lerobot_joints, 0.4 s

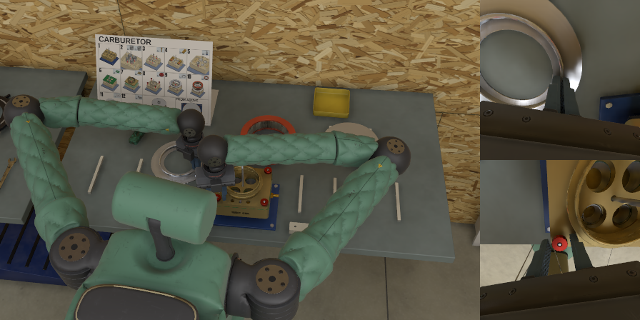R joints 90 32 -79 140 98 -97 -89, 433 -15 117, 0 0 -100, 31 -95 0, 32. L joints 97 43 -101 124 -90 82 -116, 617 106 17, 0 0 -100, -27 -96 0, 3. Torso joints 525. Base. Camera -575 -334 1512, 63 15 -76, 21 -98 -2
{"right_j1.pos": 90.4, "right_j2.pos": 31.8, "right_j3.pos": -79.3, "right_j4.pos": 140.2, "right_j5.pos": 98.0, "right_j6.pos": -96.6, "right_j7.pos": -89.3, "right_grip.pos": 29, "left_j1.pos": 96.8, "left_j2.pos": 43.3, "left_j3.pos": -100.7, "left_j4.pos": 124.1, "left_j5.pos": -89.9, "left_j6.pos": 82.0, "left_j7.pos": -115.6, "left_grip.pos": 2, "t1.pos": 525.5, "forward.pos": 0.0, "left.pos": 0.0, "turn_left.pos": 0.0}

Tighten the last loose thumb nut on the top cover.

{"right_j1.pos": 88.1, "right_j2.pos": 31.4, "right_j3.pos": -77.3, "right_j4.pos": 140.2, "right_j5.pos": 97.7, "right_j6.pos": -98.9, "right_j7.pos": -142.1, "right_grip.pos": 29, "left_j1.pos": 96.8, "left_j2.pos": 43.3, "left_j3.pos": -100.7, "left_j4.pos": 124.0, "left_j5.pos": -89.8, "left_j6.pos": 82.1, "left_j7.pos": -115.6, "left_grip.pos": 0, "t1.pos": 525.2, "forward.pos": 0.0, "left.pos": 0.0, "turn_left.pos": 0.0}
